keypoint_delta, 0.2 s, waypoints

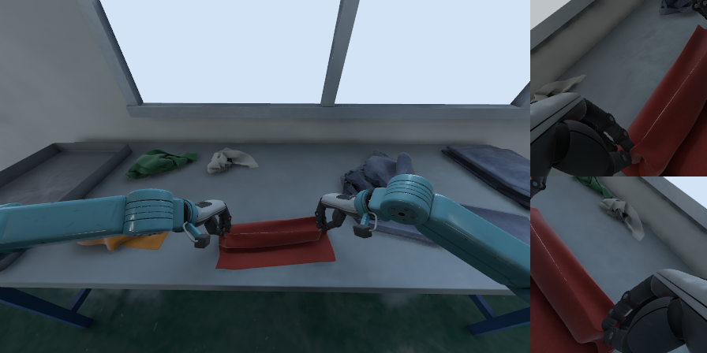R 165 423 289, -13 99 -6, -44 0 90, 0, tips 16 44 122, 25 54 125, 4 52 124. L -117 425 271, 14 99 -5, -31 0 -95, 0, tips 14 -46 122, 24 -55 125, 5 -50 122. Base. Head 0 40. Camera 466, 0 64 77, 100 0 0

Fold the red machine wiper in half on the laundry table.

R500509490t503522489i495484492m500495497 L500509490t505479489i496516493m500503499 B500500500
